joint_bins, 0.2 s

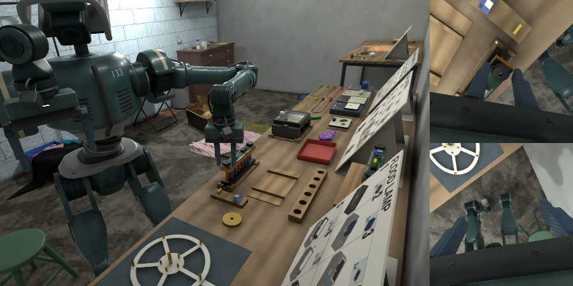R joints -36 142 57 111 -50 82 -122, 379 -161 1082, 0 0 -100, 0 -100 0, 110. L joints 75 67 -77 126 -95 93 -167, 360 263 894, 0 0 -100, -71 -70 0, 34. Torso joints 346. Base. Camera 969 -195 1328, -74 51 -44, 59 80 -6

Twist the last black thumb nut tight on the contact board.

127 128 127 129 127 126 129 255 128 128 125 128 127 126 191 80 131 128 128 128
